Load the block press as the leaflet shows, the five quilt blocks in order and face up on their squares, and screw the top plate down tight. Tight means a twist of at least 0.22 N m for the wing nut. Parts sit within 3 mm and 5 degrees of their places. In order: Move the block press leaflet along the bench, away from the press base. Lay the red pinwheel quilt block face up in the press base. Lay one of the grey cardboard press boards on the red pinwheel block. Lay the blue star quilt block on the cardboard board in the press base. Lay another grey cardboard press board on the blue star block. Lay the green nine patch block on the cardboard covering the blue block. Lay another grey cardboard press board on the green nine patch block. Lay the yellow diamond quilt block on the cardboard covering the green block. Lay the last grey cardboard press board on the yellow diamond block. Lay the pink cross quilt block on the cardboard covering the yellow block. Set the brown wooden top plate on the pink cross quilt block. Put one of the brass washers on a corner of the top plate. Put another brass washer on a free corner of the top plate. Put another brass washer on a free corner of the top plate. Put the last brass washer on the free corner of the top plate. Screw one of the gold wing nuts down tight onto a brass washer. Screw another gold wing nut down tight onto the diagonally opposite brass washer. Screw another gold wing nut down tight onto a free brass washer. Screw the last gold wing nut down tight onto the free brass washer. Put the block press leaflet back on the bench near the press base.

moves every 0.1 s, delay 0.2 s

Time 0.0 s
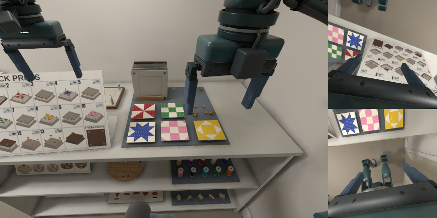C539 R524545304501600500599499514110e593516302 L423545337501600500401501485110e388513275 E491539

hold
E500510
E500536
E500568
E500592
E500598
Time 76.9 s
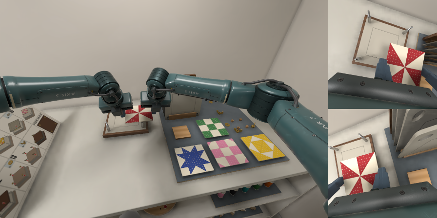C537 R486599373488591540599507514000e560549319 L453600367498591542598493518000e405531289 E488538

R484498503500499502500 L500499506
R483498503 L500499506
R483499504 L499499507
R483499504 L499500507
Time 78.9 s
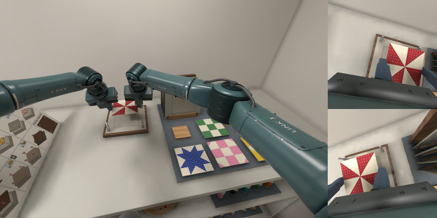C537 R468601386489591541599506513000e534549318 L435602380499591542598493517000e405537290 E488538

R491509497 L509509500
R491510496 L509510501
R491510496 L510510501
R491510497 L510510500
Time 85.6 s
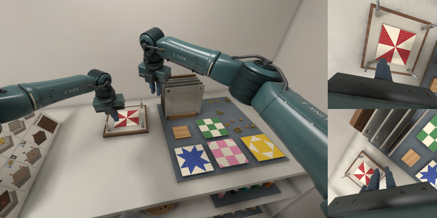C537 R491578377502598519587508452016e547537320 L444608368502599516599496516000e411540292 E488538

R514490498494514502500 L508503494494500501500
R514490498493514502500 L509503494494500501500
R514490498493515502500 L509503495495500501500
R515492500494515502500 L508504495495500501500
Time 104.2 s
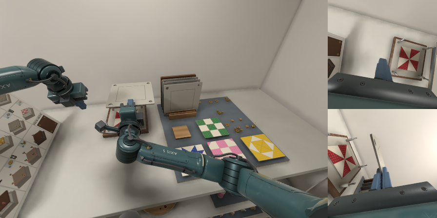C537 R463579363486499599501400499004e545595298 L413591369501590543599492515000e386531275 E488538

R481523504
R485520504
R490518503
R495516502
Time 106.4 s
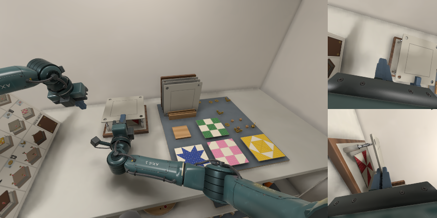C537 R452600367486499599501400499004e534596294 L413591369501590543599492515000e386531275 E488538

R500504500
R500504500499500500500
R500504500
R501505500499500500500
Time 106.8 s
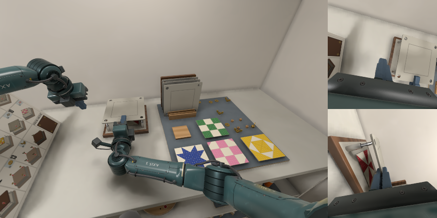C537 R452601367486499599501400499004e534596293 L413591369501590543599492515000e386531275 E488538

R501505500499500499500
R501505500499500499500
R500504500498500500500
R500504500
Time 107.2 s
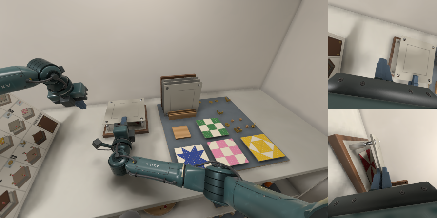C537 R453603367486501599500400501004e534597293 L413591369501590543599492515000e386531275 E488538

R499504500499500500500
R500504501499500500500
R500503500499500500500
hold
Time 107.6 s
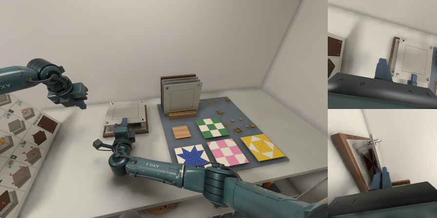C537 R453606367486504599500400504004e534597293 L413591369501590543599492515000e386531275 E488538

R500501500
hold
hold
R499500500499500500500
R499501499
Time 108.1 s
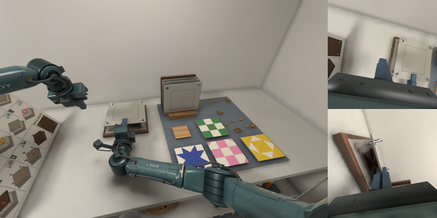C537 R453606367486504599500400504004e534597293 L413591369501590543599492515000e386531275 E488538

R499501499
hold
hold
hold
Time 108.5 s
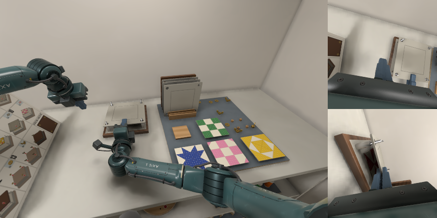C537 R452606367486505599500400505004e533597292 L413591369501590543599492515000e386531275 E488538

R500500500
R500501500
hold
R500501499
R500501499
R500502500
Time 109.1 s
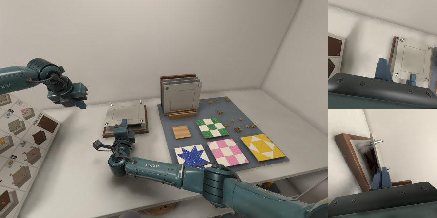C537 R452607367486505599500400505004e533597292 L413591369501590543599492515000e386531275 E488538

hold
R500501500499500500500
R500501500
R500501500499500500500
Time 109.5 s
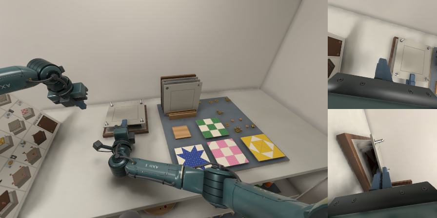C537 R452607367486505599500400505004e533597292 L413591369501590543599492515000e386531275 E488538

R500502500
R500501500499500500500
R500501500
R500501500499500499500
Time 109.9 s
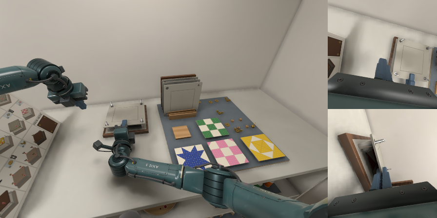C537 R452608367485507599500400507004e533597292 L413591369501590543599492515000e386531275 E488538

hold
R500501499499500500500
hold
hold
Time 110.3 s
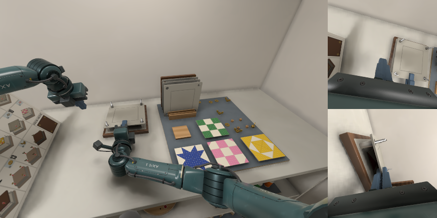C537 R452609367486508599499400508004e533597292 L413591369501590543599492515000e386531275 E488538

R500499500500500500500
hold
hold
hold
hold
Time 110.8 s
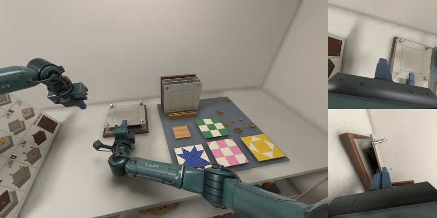C537 R452609367485509599499400509004e533597292 L413591369501590543599492515000e386531275 E488538

hold
R500500500500500500514
R500500500500500500504
R500500500501500500506
hold
R500500500500500500505
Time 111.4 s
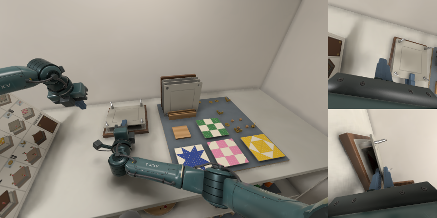C537 R452609367485509599499400509006e533597292 L413591369501590543599492515000e386531275 E488538

hold
hold
hold
R500500500500500500506
hold
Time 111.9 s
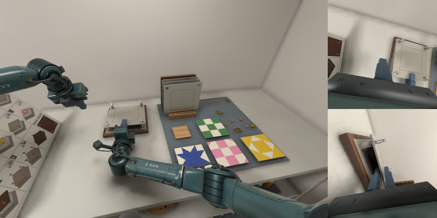C537 R452609367485509599499400509014e533597292 L413591369501590543599492515000e386531275 E488538

hold
hold
R500500500500500500507
hold
hold
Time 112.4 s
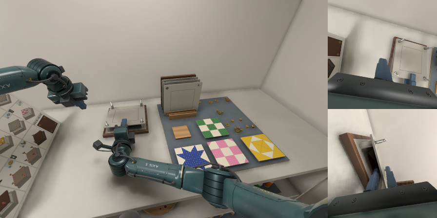C537 R452609367485509599499400509020e533597292 L413591369501590543599492515000e386531275 E488538

hold
R500500500500500500507
hold
hold
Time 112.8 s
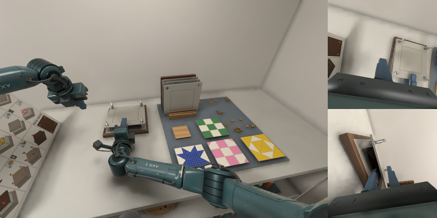C537 R452609367485509599499400509031e533597292 L413591369501590543599492515000e386531275 E488538

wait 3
R500500498
R501499495
R501499492
R501498490
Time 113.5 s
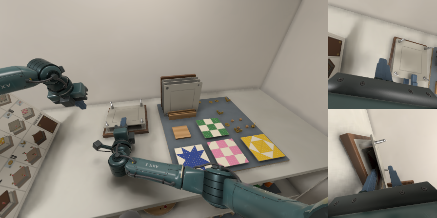C537 R452609366485509599499400509034e533597292 L413591369501590543599492515000e386531275 E488538

R501499488
R502499486500500500466
R504498485499501501500
R506496486498501502500 L501500500
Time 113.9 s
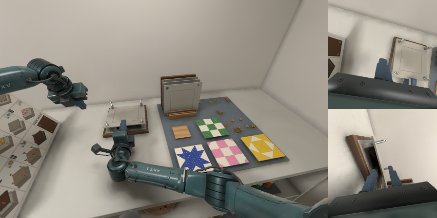C537 R453608362485509599499400509033e535599291 L413591369501590543599492515000e386531275 E488538

R509495488496501504500 L504500500
R511494490494502506500 L506501500
R514493491491503508500 L507501499
R518492491489503509500 L508502499
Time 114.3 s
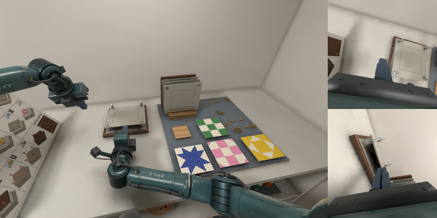C537 R456606356486513598504401513000e538602288 L414591369501590543598492515000e386531276 E488538

R519491491489503510500 L510502500
R519492491489503511500 L510503500
R519492491488503511500 L510502499
R519491491488504511500e510503496 L509502499
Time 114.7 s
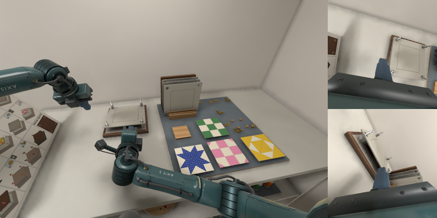C537 R463603352488526596518406528000e543604286 L418591369501590543599492515000e387531277 E488538

R518491491489504510500 L509501499
R516492491489503510500 L509502499
R518493492489504510500 L510502500
R520493492489505510500 L511502500
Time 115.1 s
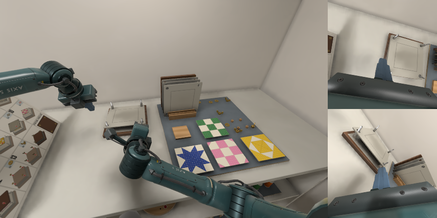C537 R472599348487540590534416543000e547606284 L422592368501590543599492515000e388531278 E488538

R523497492489507510500 L511503501
R524500493490508509500 L511504501
R525503494491509508500 L511505502500499500500
R526504494491509508500 L512506502
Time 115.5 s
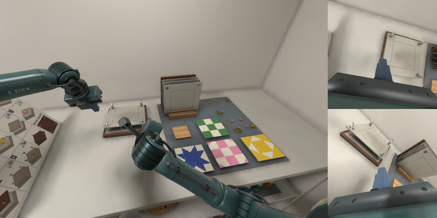C537 R481597345487553584550431552000e550608280 L427594368501590543599492515000e390532279 E488538

R528504494491510508500 L512505502
R529504494490510508500 L512505501
R529505494490510509500 L512505501500499500500
R528505494490510509500 L512505501
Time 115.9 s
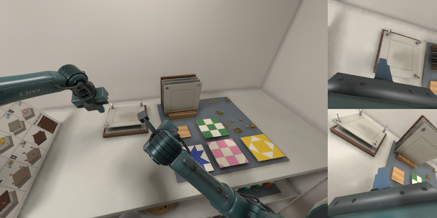C537 R493599342491563577565445552000e553611276 L432596369501590543598492516000e393532282 E488538

R528505493491510508500 L512504502
R527505493491509507500 L512504502
R528505493491510508500 L512504502500499500500
R529505493490510508500 L512505502
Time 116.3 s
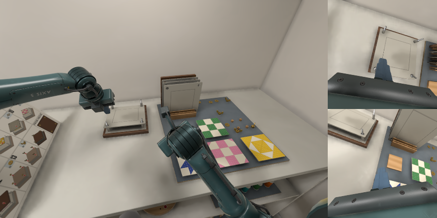C537 R505601339492572569578461549000e555613270 L437598370500590543598492517000e396533284 E488538

R529504493490510508500 L512506501
R528503494490510508500 L512506501
R527504493490510509500 L513505501500499500500
R528504493490510509500 L512504502
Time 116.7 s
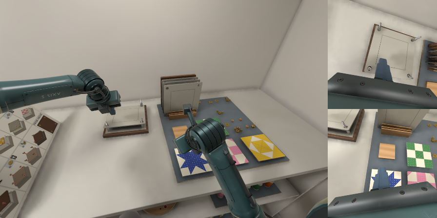C537 R518603336492580559589479541000e557614266 L442600370500590543598492518000e399534286 E488538

R527505493491510508500e505501496 L512504502
R525505494491509507500e519498501 L511505502
R524505494491509507500e533495504 L511505502
R523505494492508507500e535494501 L511505502500499500500
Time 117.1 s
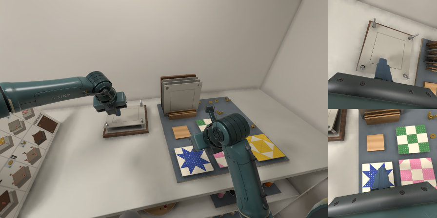C537 R530605333489587548596496529000e558615263 L447602371499590543598492519000e403535288 E488538

R520509495494506505500e530495494 L509507501
R516511496496504503500e525496489 L507507501
R511512497e520497489 L504507501
R507511498e516497490 L503506500
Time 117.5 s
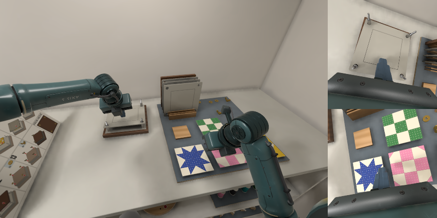C537 R539608331486590540598507519000e571613263 L451605372499591542598492520000e407537290 E488538

R504508500e513497493 L502505500
R502505500e510497496 L501503500
hold
hold
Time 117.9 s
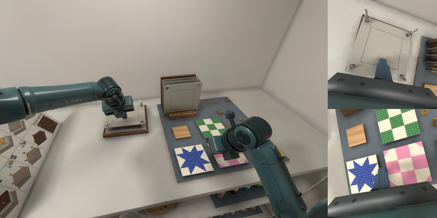C537 R542612330486591540598507518000e578611259 L453607372499590543598492519000e408538291 E488538

hold
L500501500
L500503499
L500505499
L500506500
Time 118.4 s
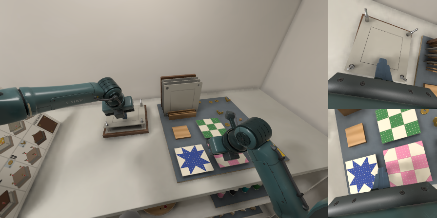C537 R542613330486591540598507518000e580611258 L453607372499590543598492520000e408538291 E488538

L500506500
L500505500
L500506500
L500508500
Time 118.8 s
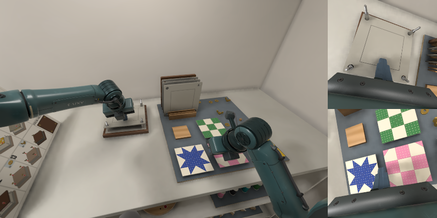C537 R542613330486591540598507518000e579611258 L453609372499590543598492519000e408539291 E488538

L500506501
L500504500
L500504499
L500505499
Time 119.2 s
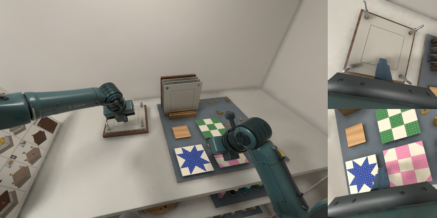C537 R542613330486591540598507518000e580611258 L453612372499590543598492519000e409541291 E488538

L499505500
L500506500
L500505500
L500505501e502499501
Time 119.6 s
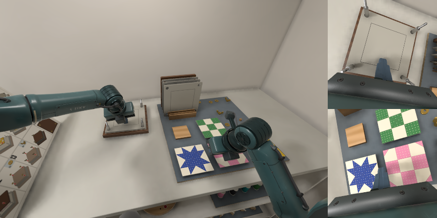C537 R542613330486591540598507518000e579611258 L452614372499590543598492520000e409542291 E488538

Re502499500 L500504501
L500505501
hold
hold
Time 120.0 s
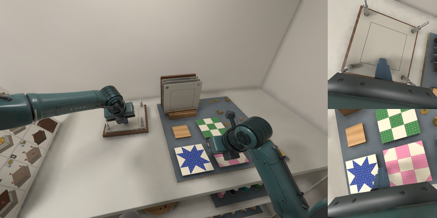C537 R542612330486591540598507518000e580611259 L453615372499590543598492520000e409541292 E488538

hold
L500503500
L501500499
L502495495
L504490491
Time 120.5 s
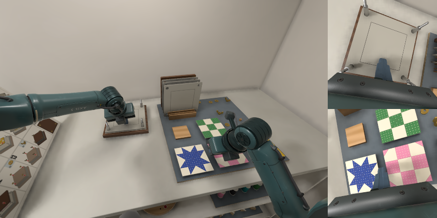C537 R542613330486591540598507518000e580611258 L453615372499590543598492520000e409541292 E488538

L507486487
L511487482
L517489475
L522491470
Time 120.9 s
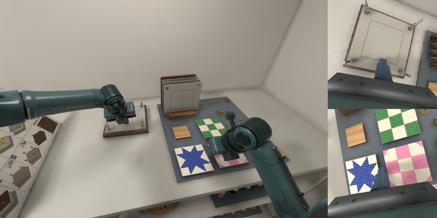C537 R542613330486591540598507518000e580611258 L455611367499590543598492519000e407538291 E488538

L525493470
L528496471
L532499471
L533502471
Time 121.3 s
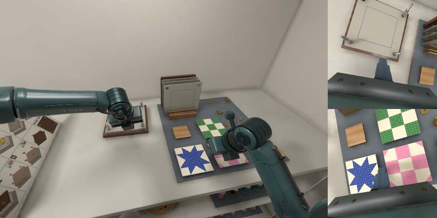C537 R542613330486591540598507518000e580611258 L465607355499590543598492520000e406534290 E488538

L533503472
L533504474
L532504476
L533504475
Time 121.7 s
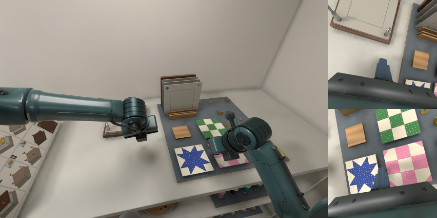C537 R542613330486591540598507518000e580611258 L479608343499590543598492520000e412533292 E488538

L534504474e525501507
L535505473
L532506476500500499500
L527507480
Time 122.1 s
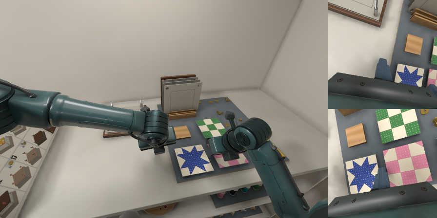C537 R542613330486591540598507518000e580611258 L493610332499590543598492519000e422535295 E488538

L521508485
L516509489
L510508493
L506506497
